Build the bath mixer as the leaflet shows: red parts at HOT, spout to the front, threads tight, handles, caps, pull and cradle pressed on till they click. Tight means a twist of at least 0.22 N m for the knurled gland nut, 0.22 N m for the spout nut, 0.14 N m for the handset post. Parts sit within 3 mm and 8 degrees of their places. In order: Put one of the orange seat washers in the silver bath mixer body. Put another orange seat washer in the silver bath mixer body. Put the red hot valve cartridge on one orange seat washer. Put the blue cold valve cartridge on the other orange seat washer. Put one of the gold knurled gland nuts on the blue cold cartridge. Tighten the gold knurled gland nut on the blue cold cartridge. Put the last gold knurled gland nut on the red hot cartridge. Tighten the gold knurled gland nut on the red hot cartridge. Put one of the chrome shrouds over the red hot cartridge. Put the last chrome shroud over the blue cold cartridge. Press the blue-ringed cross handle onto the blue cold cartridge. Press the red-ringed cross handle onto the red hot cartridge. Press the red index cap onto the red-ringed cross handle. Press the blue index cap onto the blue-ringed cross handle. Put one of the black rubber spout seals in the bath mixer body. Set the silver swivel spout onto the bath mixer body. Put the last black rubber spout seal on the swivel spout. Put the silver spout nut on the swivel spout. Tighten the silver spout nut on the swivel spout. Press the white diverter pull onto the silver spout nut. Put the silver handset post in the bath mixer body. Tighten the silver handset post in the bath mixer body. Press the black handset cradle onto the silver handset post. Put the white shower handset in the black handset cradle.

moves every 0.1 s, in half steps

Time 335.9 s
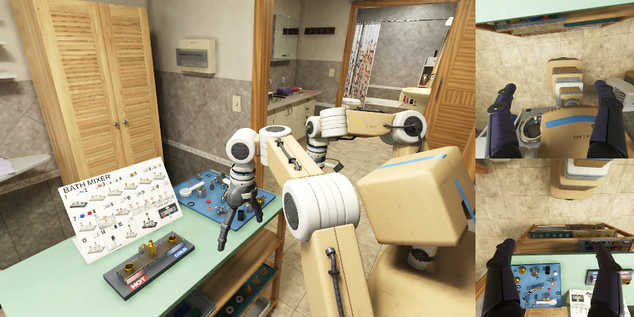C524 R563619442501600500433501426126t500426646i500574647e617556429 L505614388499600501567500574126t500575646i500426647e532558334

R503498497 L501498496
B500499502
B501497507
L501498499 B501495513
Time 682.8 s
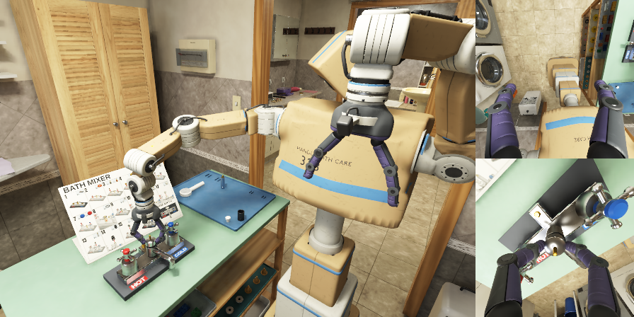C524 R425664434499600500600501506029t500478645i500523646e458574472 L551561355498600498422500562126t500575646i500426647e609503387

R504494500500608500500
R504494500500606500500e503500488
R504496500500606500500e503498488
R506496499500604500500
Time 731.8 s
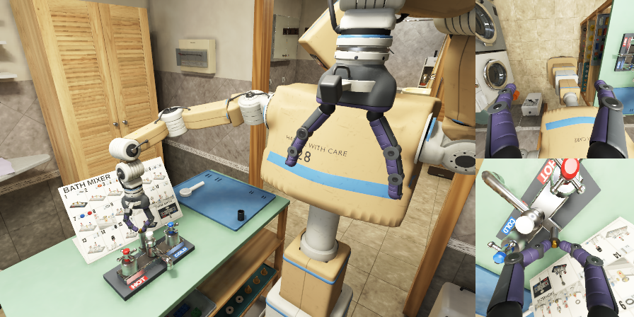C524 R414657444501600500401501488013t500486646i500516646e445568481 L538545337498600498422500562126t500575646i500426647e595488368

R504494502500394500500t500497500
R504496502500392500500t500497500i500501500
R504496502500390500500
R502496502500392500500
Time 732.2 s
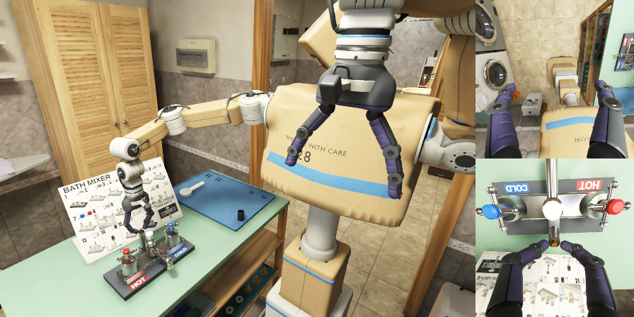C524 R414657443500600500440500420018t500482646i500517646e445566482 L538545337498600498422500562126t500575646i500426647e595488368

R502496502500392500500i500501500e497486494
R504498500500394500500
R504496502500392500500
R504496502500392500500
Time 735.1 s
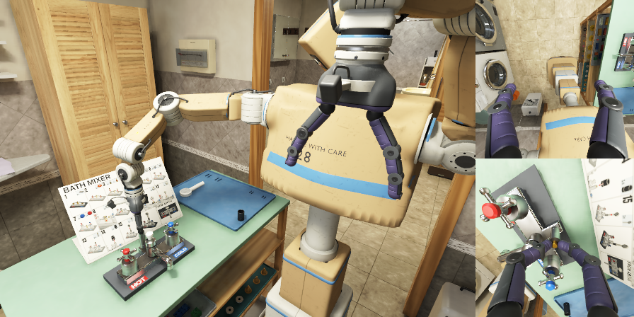C524 R415658444500600499463501593008t500488646i500513647e443556478 L538545337498600498422500562126t500575646i500426647e595488369

R504498500500530500500t500501499i500498499
R504498500500548502500t500504498i500492496
R506498501500574500500t500508496i500486493
R506498501500596500500t500510495i500483492
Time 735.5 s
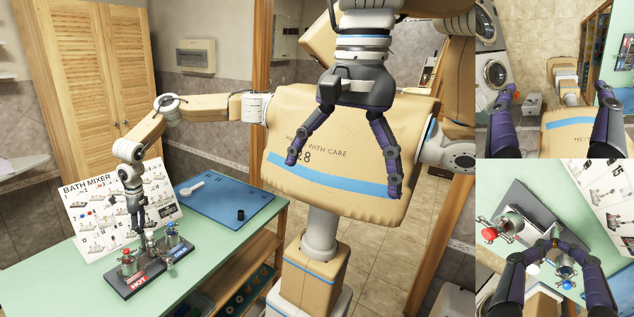C524 R415658444499600499506501600007t500489645i500512646e443557478 L538545337498600498422500562126t500575646i500426647e595488369

R504498500500606500500i500484493
R504498500500606500500t500510496
R504498500500608500500
R504498500500608500500
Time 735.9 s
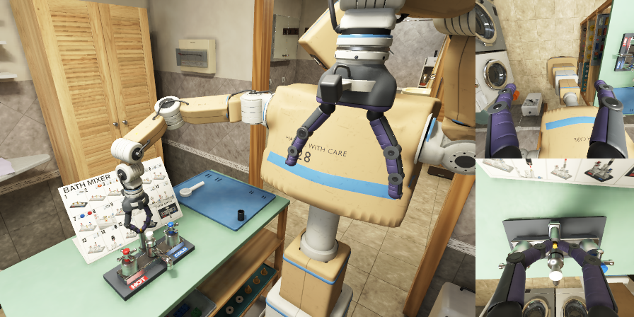C524 R415658444499600501575500566006t500489645i500512646e444559479 L538545337498600498422500562126t500575646i500426647e595488369

R504496500498608502500
R504496500498610502500
R504496500500608500500e499506492
R504498498500608500500
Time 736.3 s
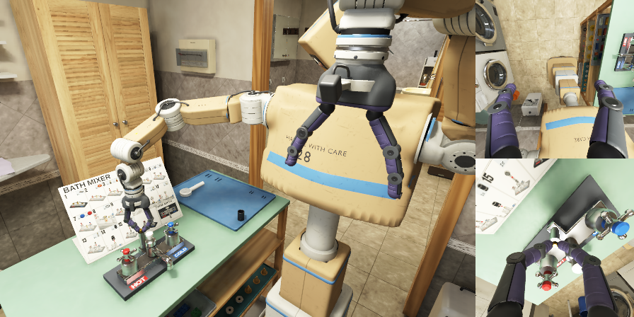C524 R414658443500600501600500492006t500489645i500512646e444561480 L538545337498600498422500562126t500575646i500426647e595488369

R504496498500608500500
R504496498500606500500
R502496498500606502500
R502496500500608502500
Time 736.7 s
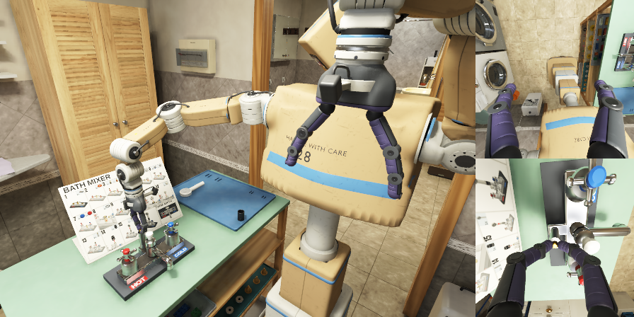C524 R414658443500600502565501424006t500489646i500512647e444563480 L538545337498600498422500562126t500575646i500426647e595488368

R502498500500608502500
R502496500500610500500
R502496500500610500500
R502498500500606502500e500504496
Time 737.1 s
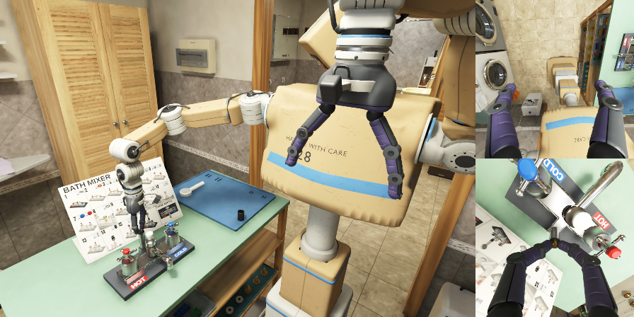C524 R414658443502600501489501401006t500489646i500512646e445566480 L538545337498600498422500562126t500575646i500426647e595488368

R502498500500608502500
R502498500500608500500
R502496502500610500500
R502496502500606500500
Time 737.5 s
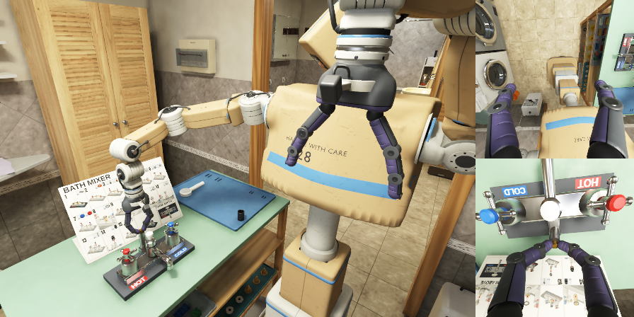C524 R414658444501600500421501438006t500489646i500512646e445567481 L538545337498600498422500562126t500575646i500426647e595488369

R504496502500606500500
R504496502500608500500
R504498502500608500500
R504498502500600500500
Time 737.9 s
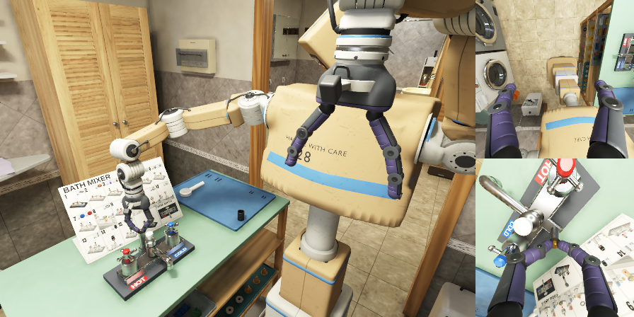C524 R414658444501600498401501513006t500489646i500512647e446569482 L538545337498600498422500562126t500575646i500426647e595488369

R504498502502564500500
R504498502502522500500
R504498502500504500500
hold
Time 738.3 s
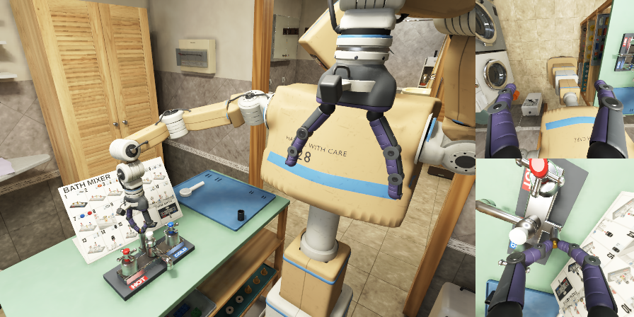C524 R414658444500600499405501532006t500489646i500512647e446570482 L538545337498600498422500562126t500575646i500426647e595488369

Rt500507497i500488495
R504496502500496500500t500503499i500496499
R504494502500490500500t500499500i500501500
R504492502500474500500t500497500i500503500
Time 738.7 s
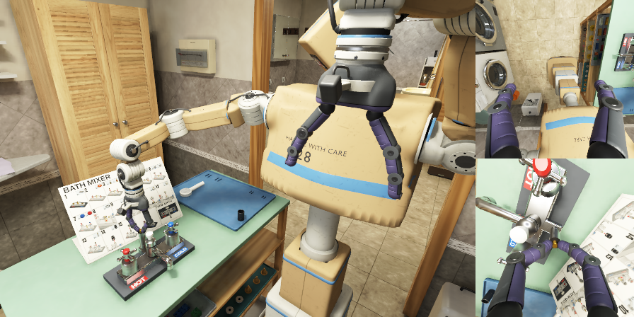C524 R414658444500600499404501526008t500488646i500512647e446570482 L538545337498600498422500562126t500575646i500426647e595488369

R504492502500456500500t500495500i500506500e495488493
R504494500500428500500t500494500i500505500
R502494500500404500500t500496500
R504494502500394500500
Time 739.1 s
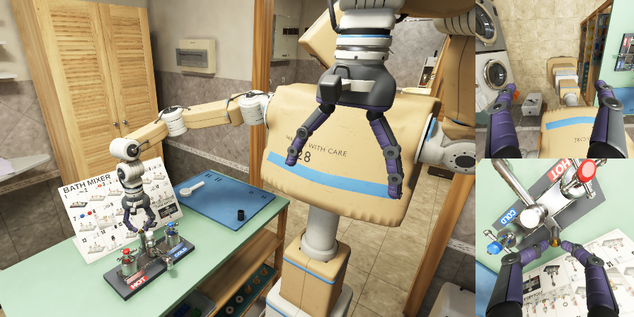C524 R414658444501600500405501469019t500482646i500518647e445568482 L538545337498600498422500562126t500575646i500426647e595488369

R504494500500390500500
R504496500500390500500
R504496500500390500500
R504496500500392500500
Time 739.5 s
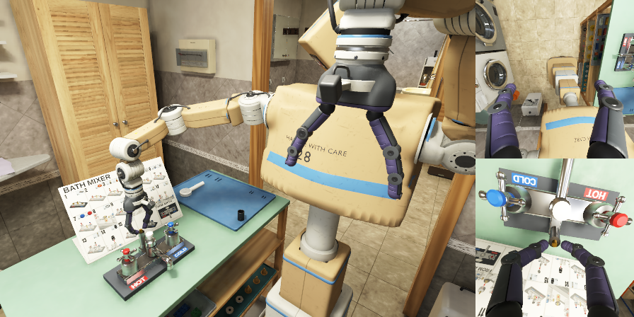C524 R414657443501600500457501410019t500482646i500518647e445566481 L538545337498600498422500562126t500575646i500426647e595488368

R504496500500390500500
R504496500500390500500
R504496500500388500500e497488490
R504496500500388500500
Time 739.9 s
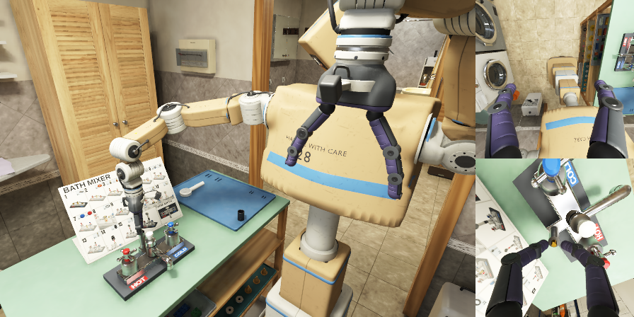C524 R414657443501600501536501407019t500482646i500518647e445564481 L538545337498600498422500562126t500575646i500426647e595488369

R504496502500392500500
R504496502500390500500
R504496502500390500500
R504496500500392502500
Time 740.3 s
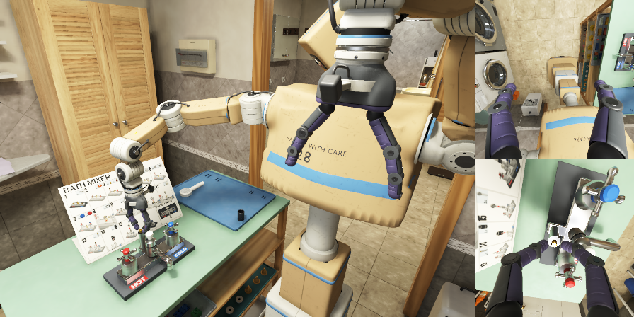C524 R415657443500600501592500462019t500482646i500518647e444563480 L538545337498600498422500562126t500575646i500426647e595488369

R504496502500390502500
R502496502500388500500e499486492
R502496502500388500500
R504496500500390500500
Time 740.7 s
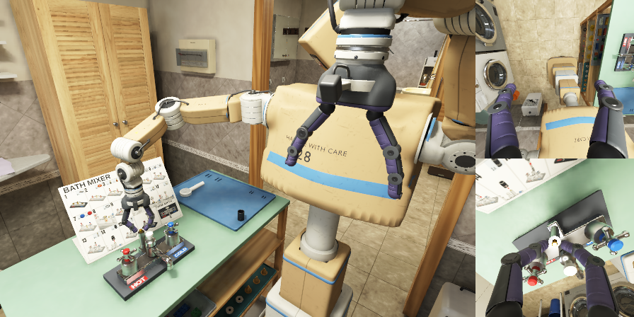C524 R415657443499600501591501541019t500482646i500518647e444560480 L538545337498600498422500562126t500575646i500426647e595488369

R504498500500392500500
R504498500500388500500
R504498500500390500500
R504498502500390500500
